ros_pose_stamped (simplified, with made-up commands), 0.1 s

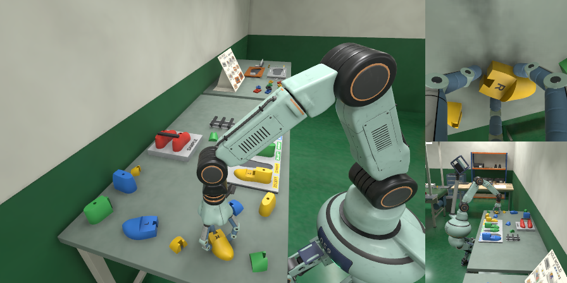R 435 -75 21, -1 9 -100, -12 99 9, 53, tips 0 -32 147, 31 17 147, -32 17 147. Base. Camera 560 292 598, -25 -81 -54, -95 31 -1
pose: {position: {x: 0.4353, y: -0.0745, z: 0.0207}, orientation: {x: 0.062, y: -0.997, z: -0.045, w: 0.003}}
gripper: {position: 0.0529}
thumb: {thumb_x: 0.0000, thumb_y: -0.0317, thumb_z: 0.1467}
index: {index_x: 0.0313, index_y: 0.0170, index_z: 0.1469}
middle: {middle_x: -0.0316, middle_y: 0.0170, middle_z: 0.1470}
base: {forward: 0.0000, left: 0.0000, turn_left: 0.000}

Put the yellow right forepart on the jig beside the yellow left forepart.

pose: {position: {x: 0.4353, y: -0.0747, z: 0.0204}, orientation: {x: 0.062, y: -0.997, z: -0.045, w: 0.003}}
gripper: {position: 0.0365}
thumb: {thumb_x: 0.0000, thumb_y: -0.0287, thumb_z: 0.1447}
index: {index_x: 0.0234, index_y: 0.0136, index_z: 0.1444}
middle: {middle_x: -0.0237, middle_y: 0.0137, middle_z: 0.1444}
base: {forward: 0.0000, left: -0.0002, turn_left: 0.000}
